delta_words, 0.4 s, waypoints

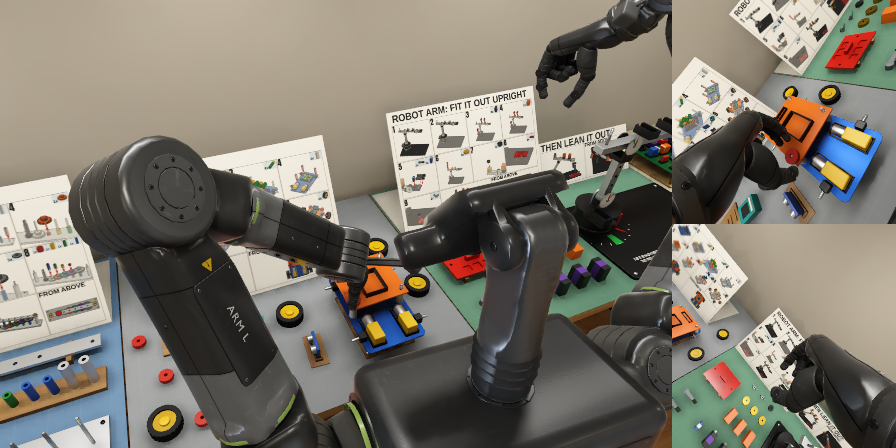R 387 348 768, 0 100 0, -67 0 74, 17, tips 15 24 124, 15 69 126, 6 44 74, -10 40 66, -21 40 59. L 36 643 574, 0 100 0, -9 0 -100, 39, tips 14 -20 125, 24 -73 125, 7 -74 126, -10 -40 66, -22 -39 59. Base. Camera 758, 0 64 77, 100 0 0

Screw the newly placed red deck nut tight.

R right 1 tipaway 0 open 1t500500501i500499500m500500500r500500500l500500501 L down 3 away 1 ccw 46 open 1t500500500m500500500r500500500l500500500 B500500500
